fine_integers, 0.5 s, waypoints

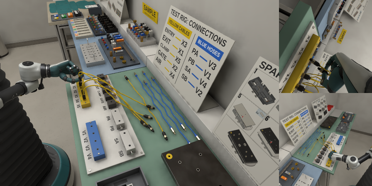R 267 -431 954, -1 -97 -24, 100 -1 2, 3, tips 18 32 109, 19 55 108, 7 45 63, -10 43 56, -22 42 51. Base. Camera -312 -964 1480, 71 29 -64, 38 -92 0
26659,-43117,95389,14074,13656,-10701,285,1778,3234,10884,1887,5502,10828,660,4536,6306,-1003,4323,5586,-2169,4157,5088,0,0,0

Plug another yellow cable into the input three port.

26055,-42875,92975,13864,13713,-10903,0,2124,5844,8983,2391,3321,9255,660,4511,6319,-1016,4351,5564,-2118,4127,5153,1,1,1
